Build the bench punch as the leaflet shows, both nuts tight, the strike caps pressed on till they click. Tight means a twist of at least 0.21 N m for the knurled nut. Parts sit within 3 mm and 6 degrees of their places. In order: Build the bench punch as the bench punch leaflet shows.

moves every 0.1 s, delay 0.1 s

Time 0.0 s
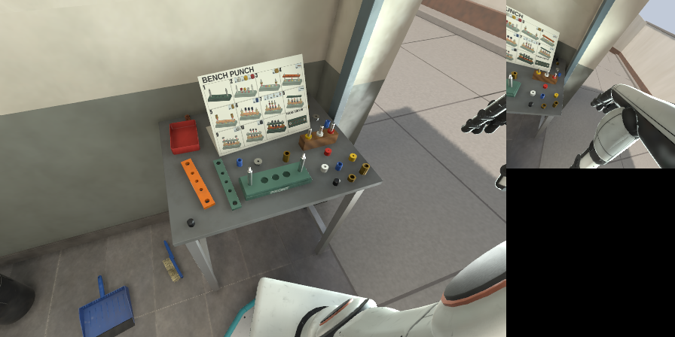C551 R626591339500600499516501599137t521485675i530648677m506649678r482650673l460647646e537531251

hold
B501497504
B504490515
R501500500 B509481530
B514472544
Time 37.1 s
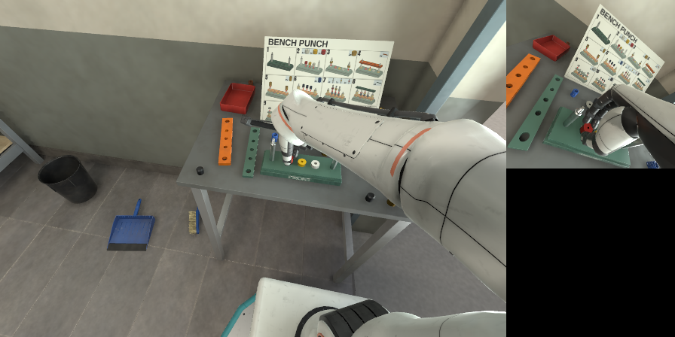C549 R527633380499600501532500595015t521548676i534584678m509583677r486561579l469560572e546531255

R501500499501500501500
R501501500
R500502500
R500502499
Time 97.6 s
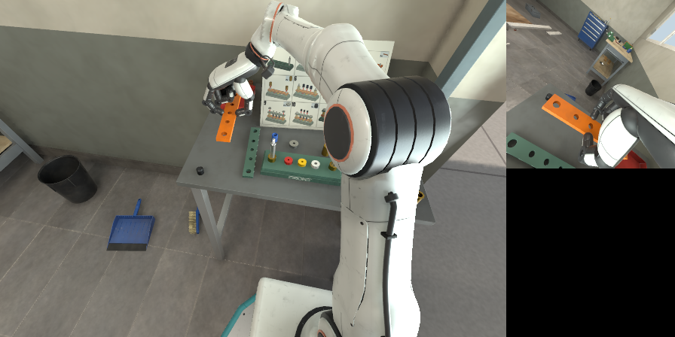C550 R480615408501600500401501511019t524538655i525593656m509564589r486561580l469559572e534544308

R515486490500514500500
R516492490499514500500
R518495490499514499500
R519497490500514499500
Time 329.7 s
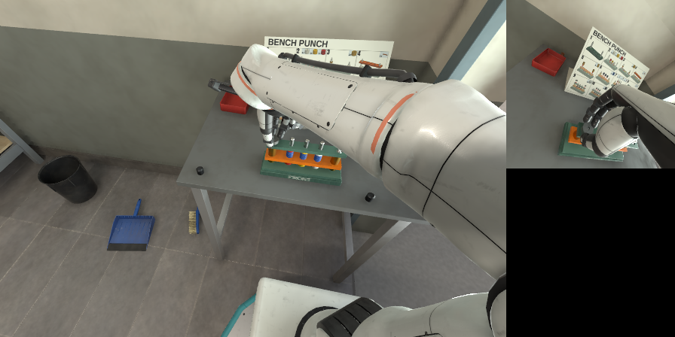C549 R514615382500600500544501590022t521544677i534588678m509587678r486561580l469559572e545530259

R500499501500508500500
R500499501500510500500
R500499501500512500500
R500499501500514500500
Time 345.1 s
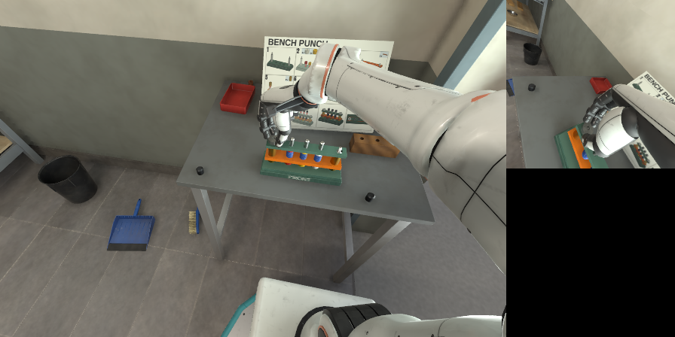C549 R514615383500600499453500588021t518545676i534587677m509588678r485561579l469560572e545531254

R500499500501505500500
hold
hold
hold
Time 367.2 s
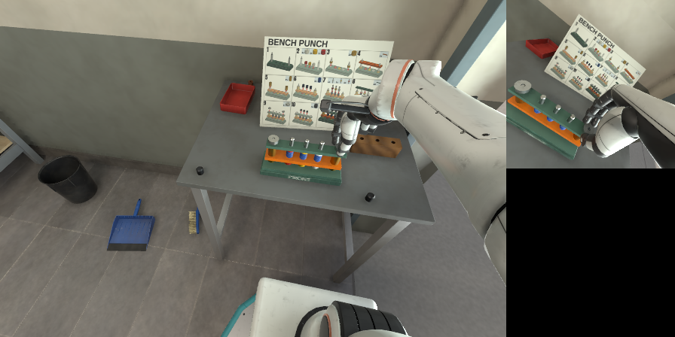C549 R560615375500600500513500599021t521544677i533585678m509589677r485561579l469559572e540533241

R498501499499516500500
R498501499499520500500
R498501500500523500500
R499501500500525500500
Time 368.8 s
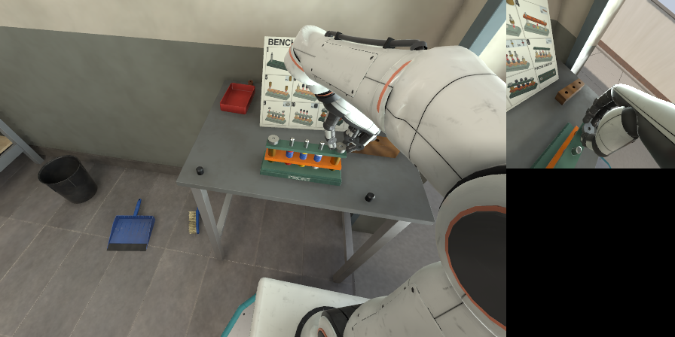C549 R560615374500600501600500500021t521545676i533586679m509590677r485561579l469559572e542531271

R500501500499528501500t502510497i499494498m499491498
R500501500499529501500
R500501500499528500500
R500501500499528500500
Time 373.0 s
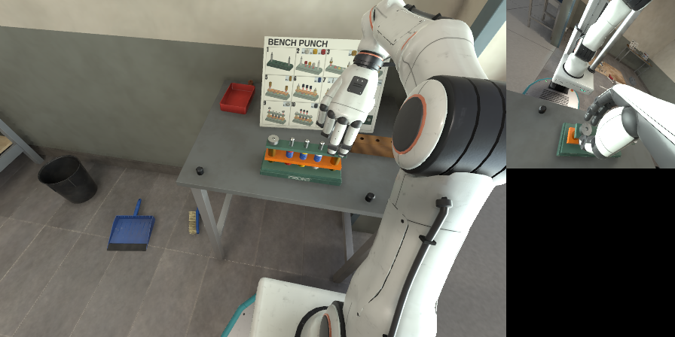C550 R558614374500600501456501410034t522539677i533594678m509594678r486557594l470556585e552542304

R500500499499462499500
R499500499499459499500
R499499499499460499500
R500498498500464499500
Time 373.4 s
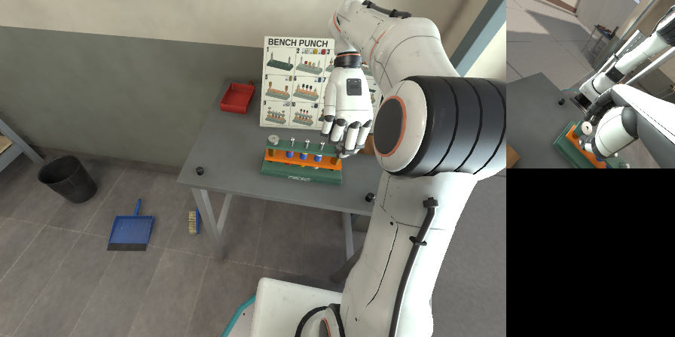C550 R559614374499600501520501402034t522539677i533594678m509594678r486557594l470556585e545541303

R501495499500472499500
R500491499500478499500
R500489499500481499500
R500490499500482499500
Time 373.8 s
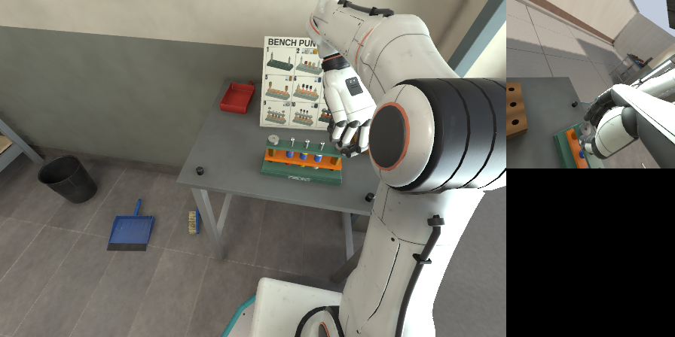C550 R559611373499600501554501416034t522539677i533594678m509594678r486557594l470556585e542538297

R501491499500481500500
R501493499500479500500
R500496498501472500500
R500498498501466499500
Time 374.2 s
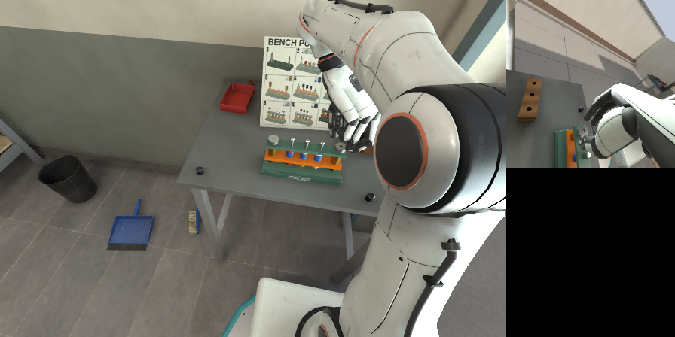C550 R559608374499600500576501435034t522539677i533594678m509594678r486557594l470556585e541536292

R500498498501461499500
R500498499500457500500
R500499499501456500500
R501499499502456500500
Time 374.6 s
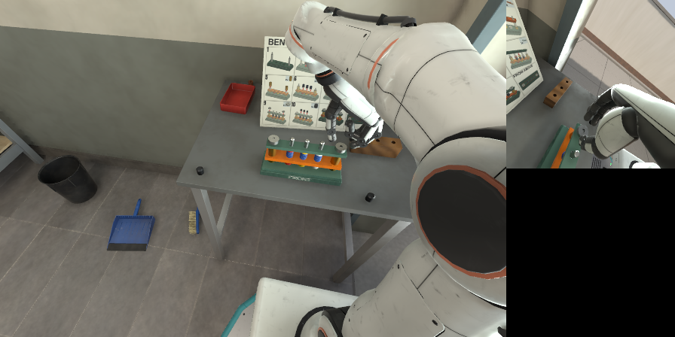C549 R560608374499600499600501491034t522539677i533594678m509594678r486557594l470556585e542532276

R500498498502456500500
R500498498501456500500
R500499498502457500500
R500499499502459501500
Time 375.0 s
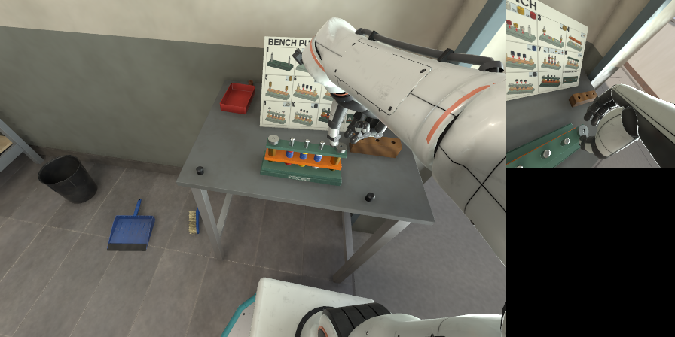C549 R560608374500600498584502555034t522539677i533594678m509594678r486557594l470556585e545531255

R501498499502464501500
R501498499502470501500
R501499499502473501500
R501499499502475501500
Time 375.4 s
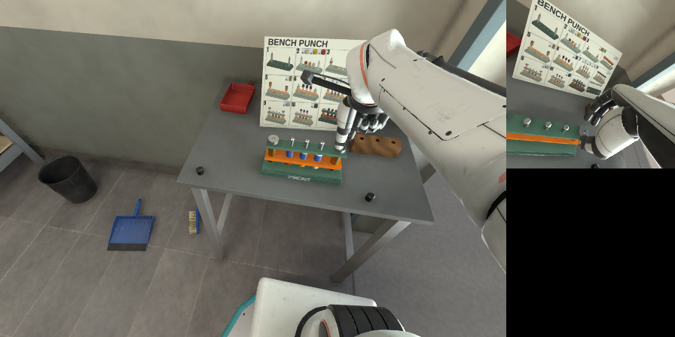C549 R560608374500600498544502590034t522539677i533594678m509594678r486557594l470556585e543533242

R501499499502477501500
R501499500501478501500
R502499500501477501500
R502499500501477501500
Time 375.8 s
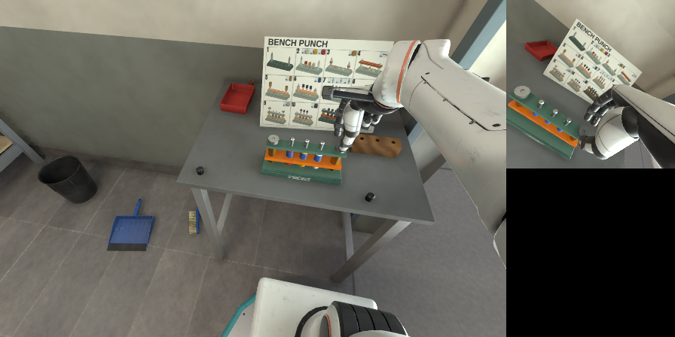C549 R560608375501600498509502600034t522539677i533594678m509594678r486557594l470556585e540533240

R501499500500477501500
R500500500500477501500
R501500500500476502500
R501499500500473502500
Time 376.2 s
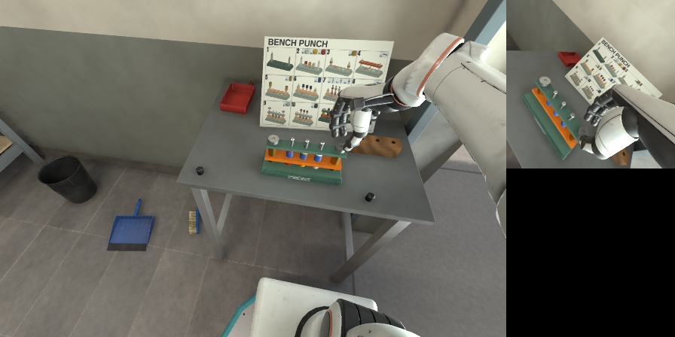C549 R560608375502600499473501596034t522539677i533594678m509594678r486557594l470556585e539532245

R501499501500471501500
R500500500500468501500
R500500500499463502500
R501500500499461502500
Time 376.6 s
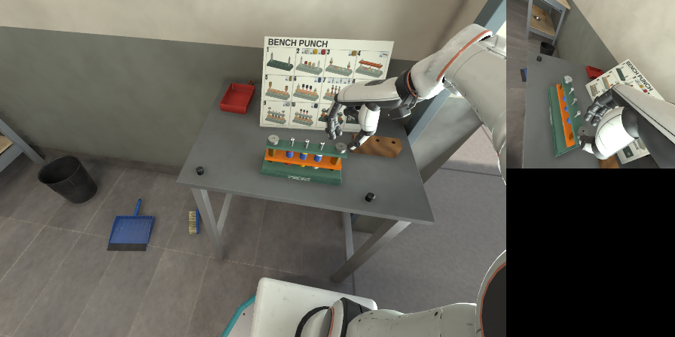C549 R559608375502600500432501573034t522539677i533594678m509594678r486557594l470556585e542531257

R501500501498462501500
R501500500498466501500
R501503499498474502500
R501506498498483502500
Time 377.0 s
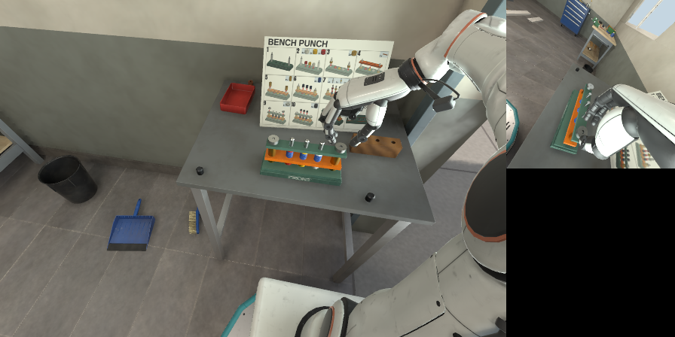C550 R559608375502600501404501528034t522539677i533594678m509594678r486557594l470556585e549531273

R501509499498490501500
R500510499499495500500
R500506500
R500502499
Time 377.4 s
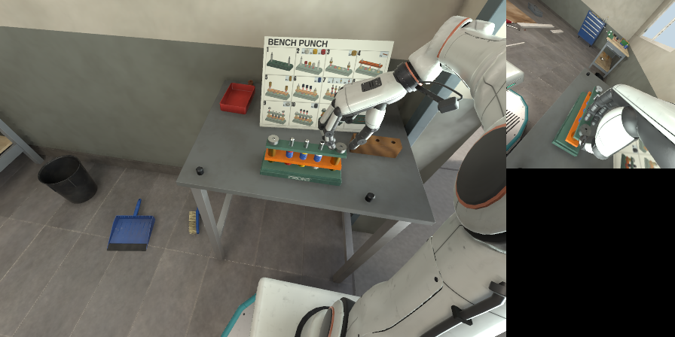C550 R559612375501600500401501514034t522539677i533594678m509594678r486557594l470556585e552533280

hold
hold
hold
R500502499
R501504499
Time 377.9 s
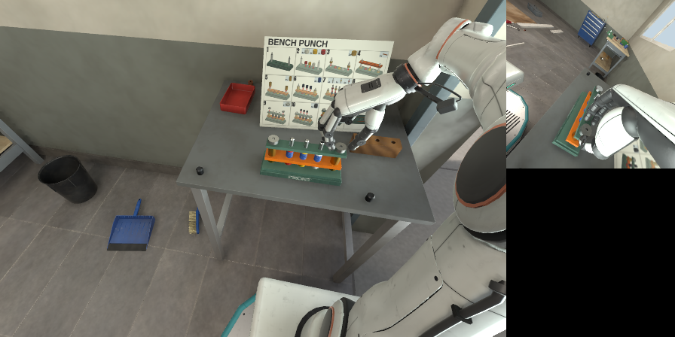C549 R559613375501600500401501515034t522539677i533594678m509594678r486557594l470556585e552533280

R501504500
R500503500
R500502499
hold
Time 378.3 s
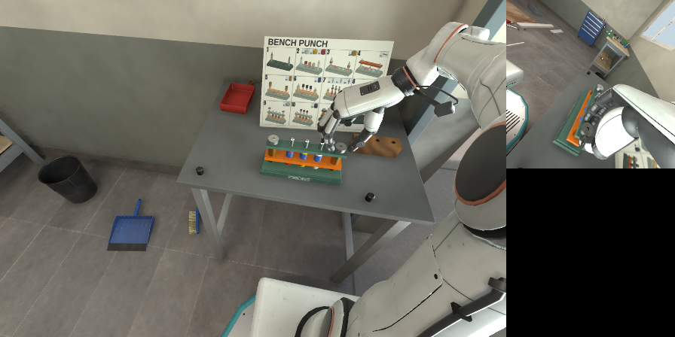C550 R559615375501600500401501515034t522539677i533594678m509594678r486557594l470556585e552533281

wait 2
Rt499507500i500495500m500495500
hold
Ri500495500m500495500
Rt500501499i500494500m500495500
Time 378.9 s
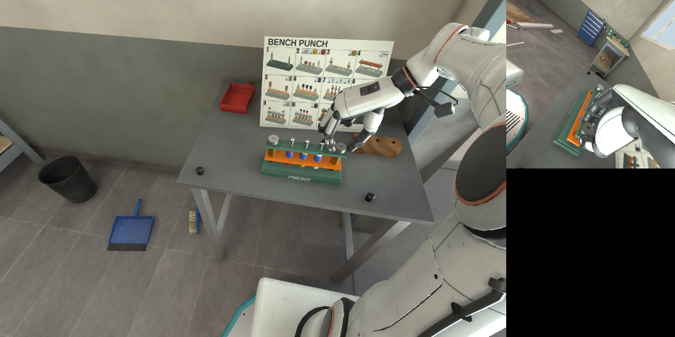C549 R560615375501600500401501515026t521543677i533590678m509590678r486557594l470556585e552533281

Rt500503499i500499500m500499500
Rt501508498i500498499m500498499r500500499l500500499
Rt501514497i499497498m500497498r500500496l500500496
Rt501516496i499494498m500495497l501500496
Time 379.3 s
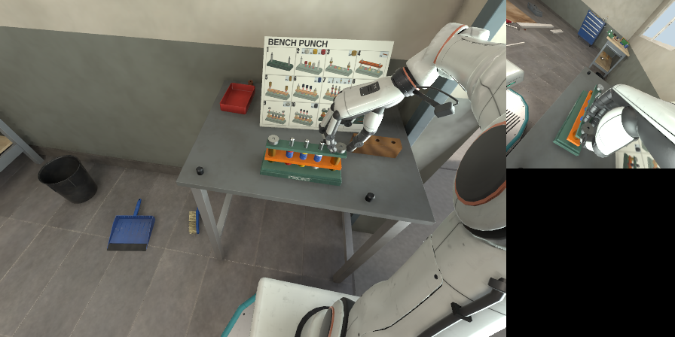C549 R560615375501600500401501515023t521544677i534588678m509588678r486557593l470556583e552533280

Rr500500496l501501496
Rm500494498r500500496l501501496
Rr500501496
Rr500501496l500501497
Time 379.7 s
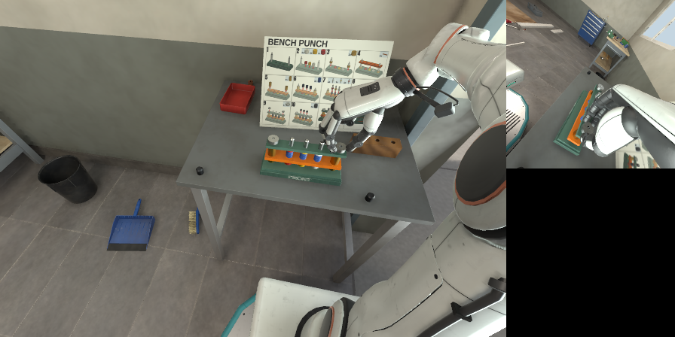C549 R560615375501600500401501515022t521545677i534588678m509588678r486557587l470557578e552533281

Rr500501496l500501497
hold
R499499499500504500500r500501496l500501497
R499499499500511500500
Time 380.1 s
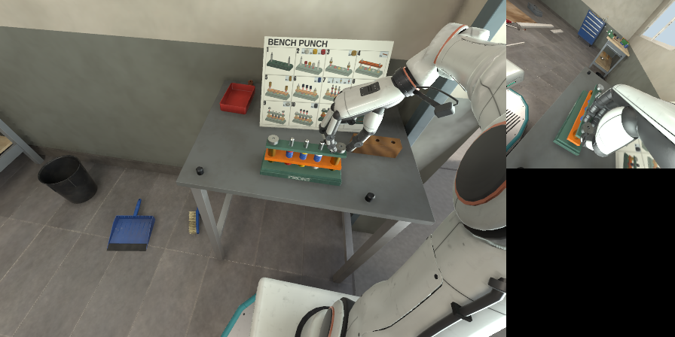C549 R560615375501600500401501515022t521545677i534588678m509588678r486558583l470558575e552533281

R499499499500519500500
R499499499500525500500t502514496r499502498l500501498
R499499499501527500500
R499499499501529500500
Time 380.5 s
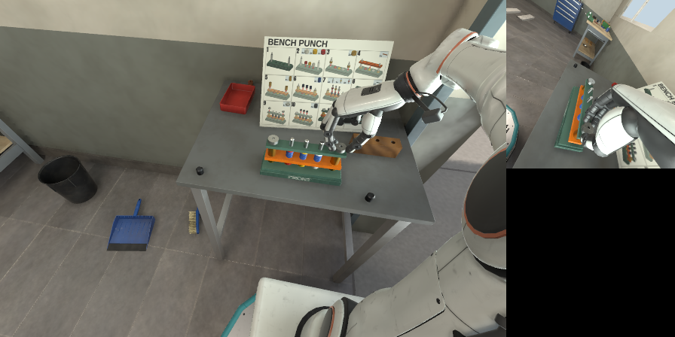C549 R560615375501600498410501544022t521545677i534588678m509588678r486559580l469559573e549531274

R499499499501529500500
R499499499501528499500
R499499499501528499500
R499499499502529499500
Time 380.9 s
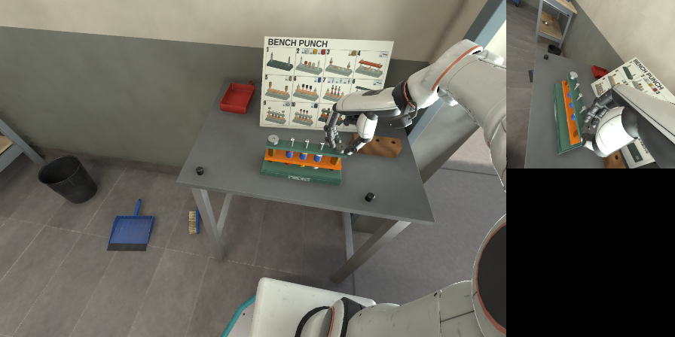C549 R560615375500600498437502578022t521545677i534588678m509588678r485560580l469560572e544530261

R499499499502528499500
R499499500501528499500
R499499500501527499500
R499499500501525499500
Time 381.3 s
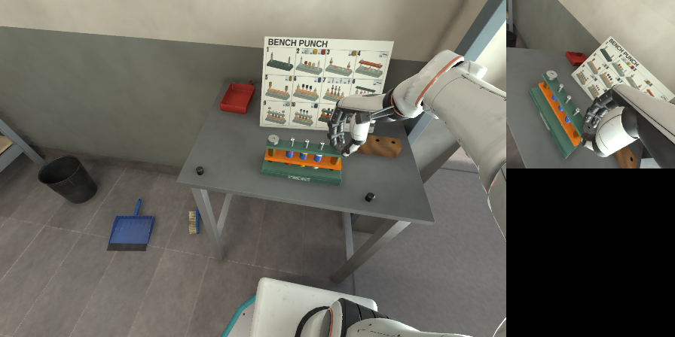C549 R560615375500600498475502597022t520545677i534588678m509588678r485560580l469560572e539531249

R499500500500523499500
R499500500500522499500t504514496r500501499
R498499500501522499500
R498499500500522499500
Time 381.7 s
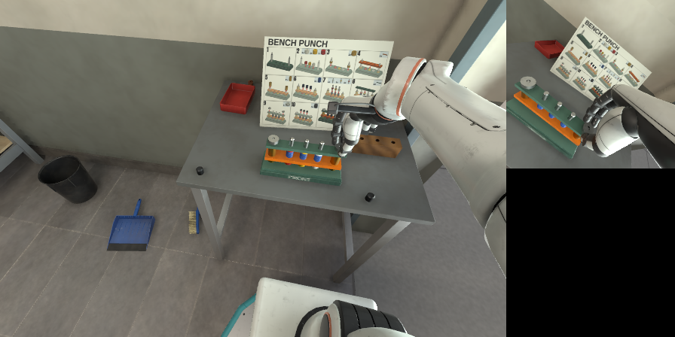C549 R560615374499600498509502600022t521545677i534588678m509588678r486560579l469560572e539533242

R499500500500522499500
R499500501500522499500
R499499501500524500500
R499499501500527500500
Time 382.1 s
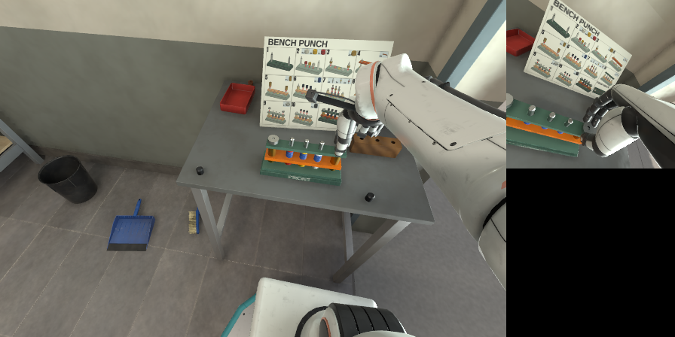C549 R560615374499600499542501591022t521546677i534588678m509588678r486561579l469560572e542533241

R499499501499528499500
R499499502499529499500
R499499502499529499500
R499499502499528499500
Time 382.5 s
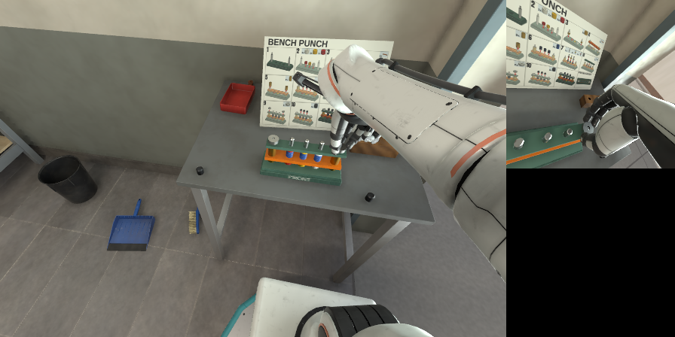C549 R560615374499600500576501564022t521546676i534588678m509588678r486561579l469560572e545532247

R499499502499527500500
R500499501499528500500
R500499501499528500500
R500499502499528500500
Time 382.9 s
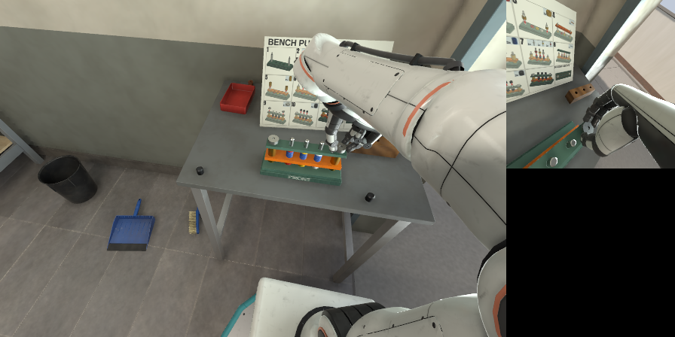C549 R560615374499600500596501527022t522546676i534588678m509588678r486561579l469560572e544530260

R500499502499528500500
R500499501499529500500
R500499501499528500500
R501499501499528500500t502512497i498493498m500493497
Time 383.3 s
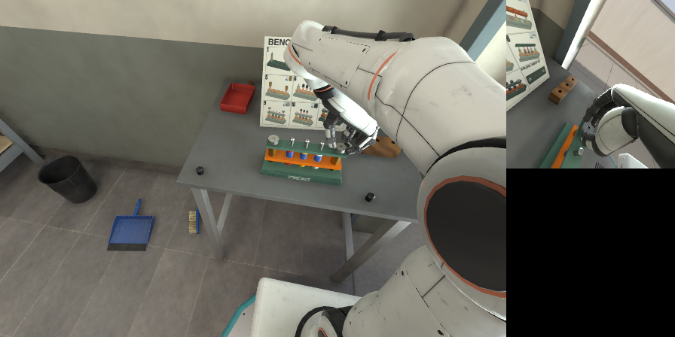C549 R560615373499600500599501484022t522546676i534589678m509588678r486561579l469560572e542531274

R501499501499528500500
R501499501500529500500
R501499500500529501500
R502499500499528501500
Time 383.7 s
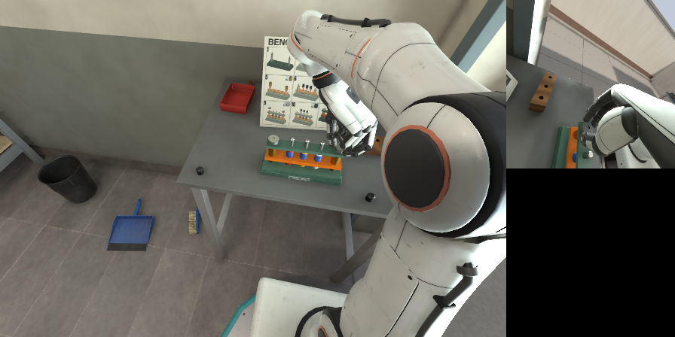C550 R559615373499600501583501445022t522546677i533589678m509588678r486561579l469560572e541534287

R502499500499528500500
R501499500500529500500
R501499500500529501500
R502499500500529501500
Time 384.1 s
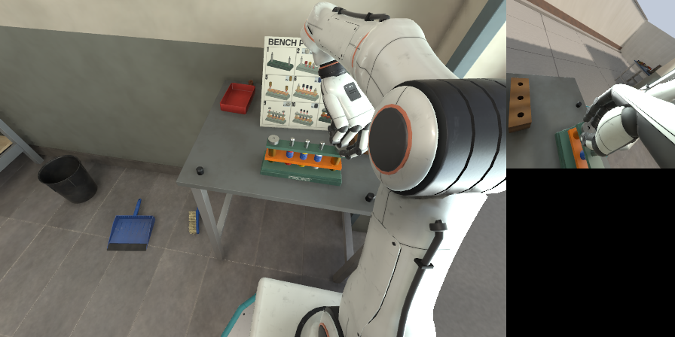C550 R559615374500600501553501415022t522546677i533589678m509588678r486561579l469560572e542538297

R501499499500528500500
R501499499500528500500
R501499499500528501500
R502499499500528501500
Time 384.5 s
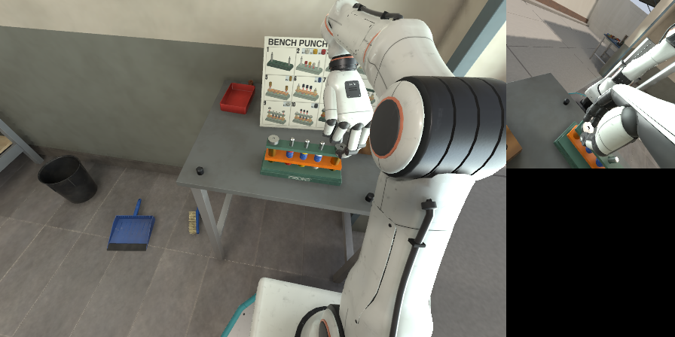C550 R559615374500600501512501401022t522546677i533589678m509588678r486561579l469560572e546541304

R501499499500528501500
R501499498500528501500
R501499498500529501500
R501499498501528500500
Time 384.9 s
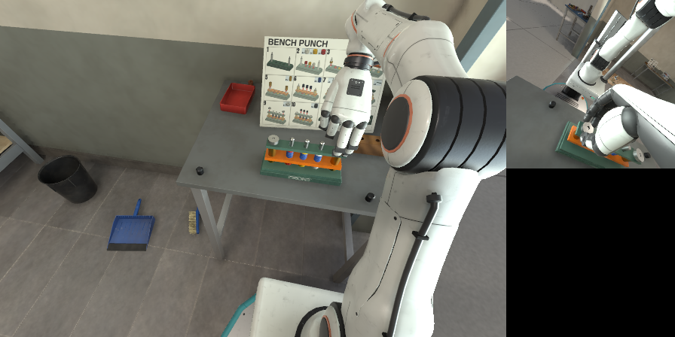C550 R559615374500600500470500405022t522545677i533589678m509588678r486561579l469560572e550543306

R501499498501525500500
R500499498501520501500
R500499498501512501500
Rt500512497i499493498
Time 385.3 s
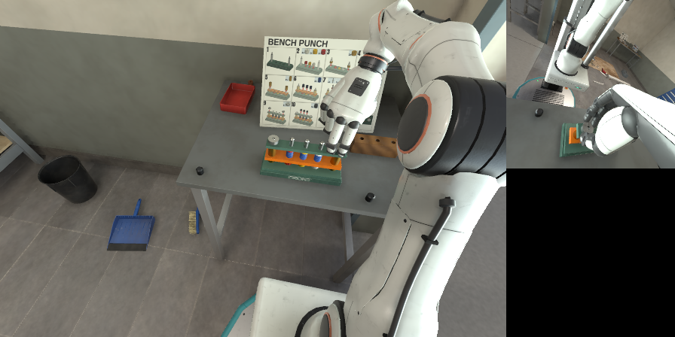C550 R559615374500600500438500421022t522545677i533588678m509588678r486561579l469560572e554542304

hold
R500499499500500500500
hold
hold
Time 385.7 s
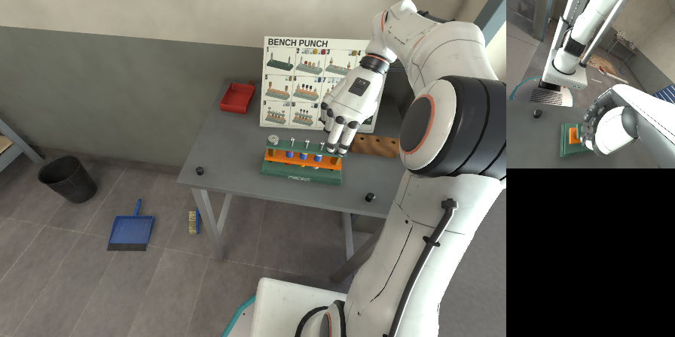C550 R559615374500600500438500422022t522545677i534588678m509588678r486561579l469560572e554542303

Rt500508499i499496499m500496499
Rt500501500i500499500m500499500
Rt500499500i500501500m500501500
Rt500499500i500502500m500502500
Rt500498500i500502500m500502500
Rt500498500i500503500m500503500
Rt500496499i500504499m500504499
Ri500503500r500499501l500499501
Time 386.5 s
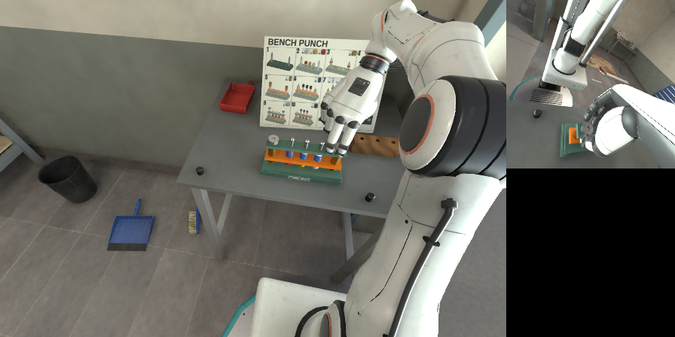C550 R559615374500600500438500422029t522542677i534592678m509591678r486561579l469560572e554542303

Ri500501500m500501500r500499505l501498505
Rr500498505l501496506
Rm500500501r500498510l501498507
Rl500499504
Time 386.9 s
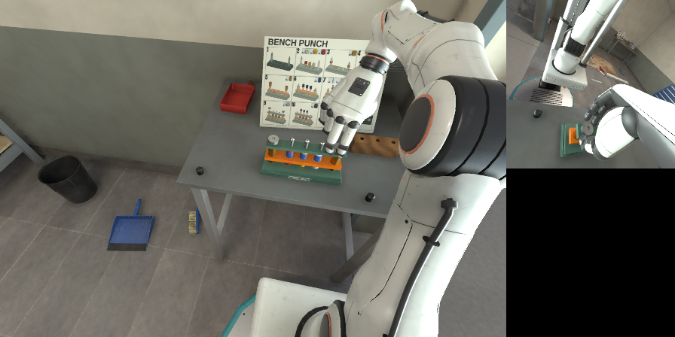C550 R559615374500600500438500422033t522539676i534594678m509593678r486559584l469556577e554542303

R500498499r500500505
R500496499501498500500r500500503l500500502
R499495499501494500500r500500503l501500502
R499496499500488500500t499500500l501500502
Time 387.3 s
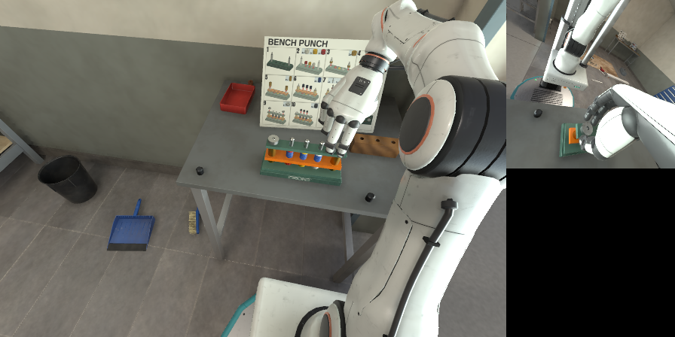C550 R559614374500600501440501420033t522539676i534594678m509594678r486558591l469556581e554542303

R499498499500480500500l501500503
R499499499500472500500
R500499499500465500500
R500500499499460499500
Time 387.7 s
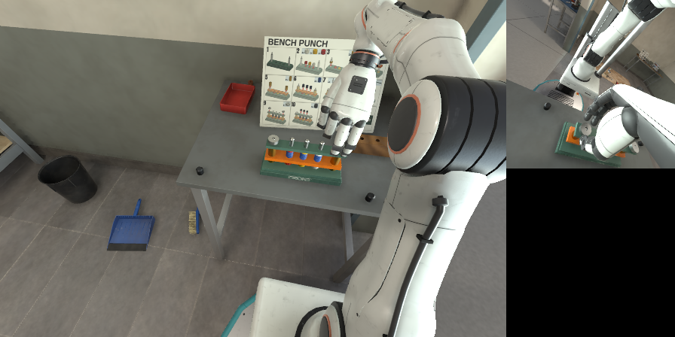C550 R559613374499600502471501404033t521539676i534594678m509594678r486558593l470556584e551542305

R499500499499460499500
R499499499500461499500
R500498499500465499500
R500494499500473499500
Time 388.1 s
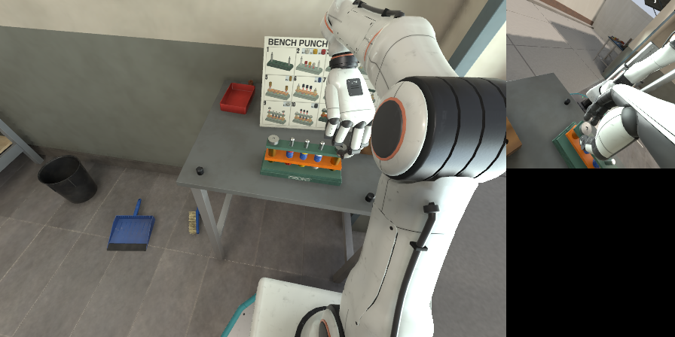C550 R559613374498600501529502404033t521539676i534594678m509594678r486558593l470556584e545541303

R501491499500479499500
R501489498500481499500
R501490498500481499500
R500491499500481499500
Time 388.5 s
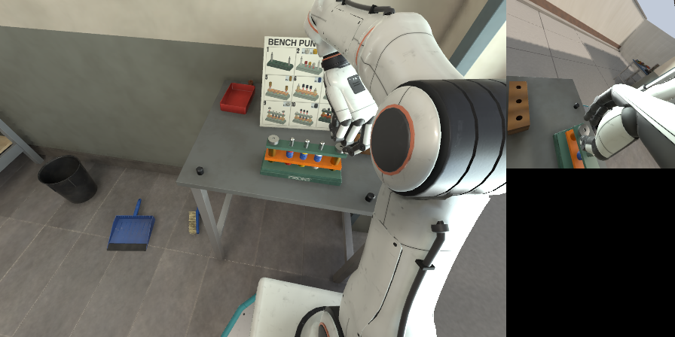C550 R559610373499600501559501419033t521539676i534594678m509594678r486558593l470556584e542538297

R500494499500478500500
R500497499501471500500
R500498499501465500500
R500498498501460500500
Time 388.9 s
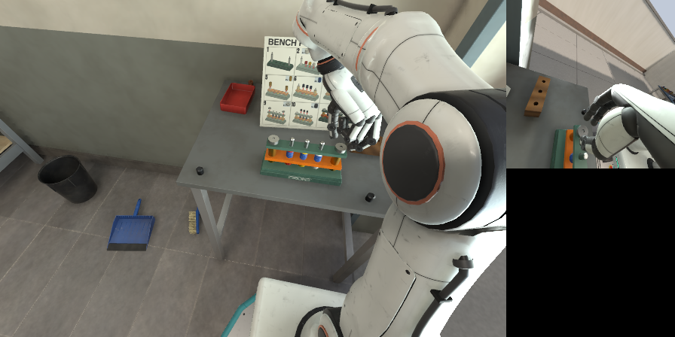C550 R560608373498600500586501448033t521539676i534594678m509594678r486558593l470556584e541535288

R501498498501457500500
R500498498502456500500
R500498499502456500500
R500499499502456500500
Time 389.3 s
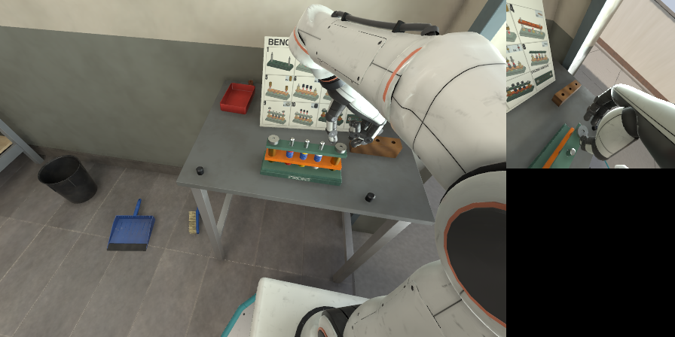C549 R560608374498600499598502519033t521539676i534594678m509594678r486558593l470556584e544530264

R501499499502456500500
R501498498502457500500
R500498498502459501500
R500499499502466501500
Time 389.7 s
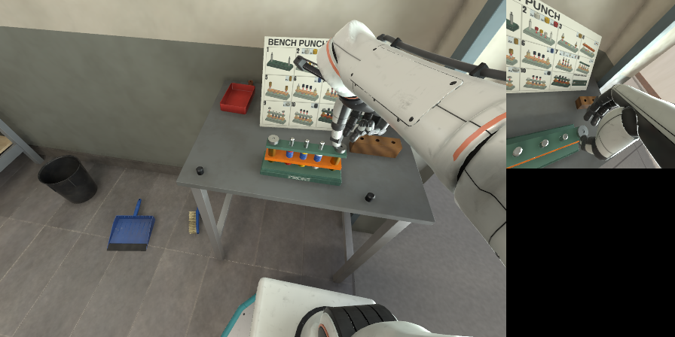C549 R560608374499600497571503570033t521539676i534594678m509594678r486558593l470556584e545531249

R501499499503471501500
R501499499502474501500
R502498499502475501500
R502499500502477501500
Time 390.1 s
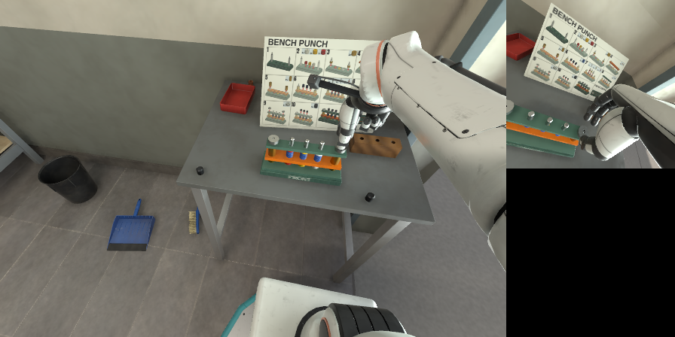C549 R560608375500600498528502596033t521539676i534594678m509594678r486558593l470556584e541533240

R502499500501478501500
R501500499501478501500
R501499499501477501500
R501499500500477501500
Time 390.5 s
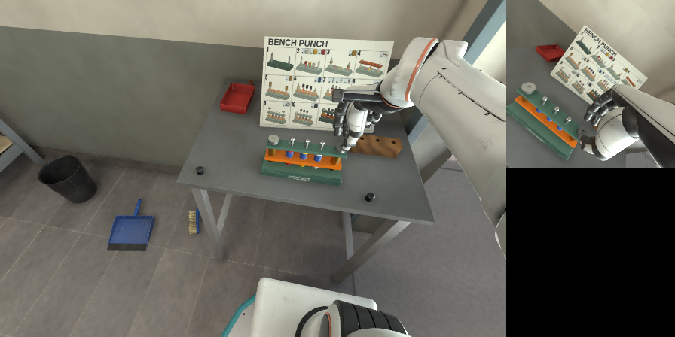C549 R560608375501600499494501600033t521539676i534594678m509594678r486558593l470556584e539533242

R501499501500477501500
R501500500500475502500
R501499500500472502500
R501500500500470502500
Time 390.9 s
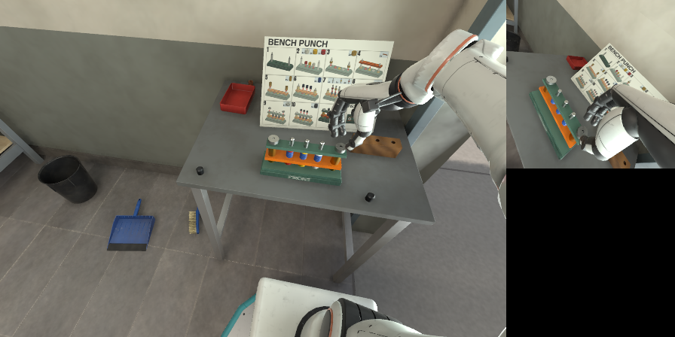C549 R560608375501600499456501590033t521539676i534594678m509594678r486558593l470556584e540531251

R500500500500467501500
R500500500500463501500
R501500500499461501500
R501500500498462502500
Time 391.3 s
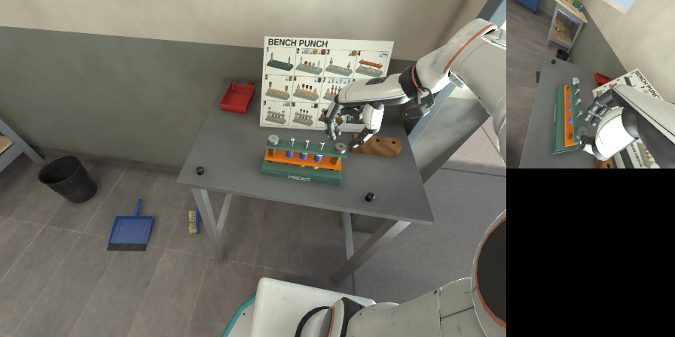C549 R560608375502600501420501560033t521539676i534594678m509594678r486558593l470556584e544530262

R501501500498468502500
R501503500498476501500
R501507499498485500500
R500510498498492501500
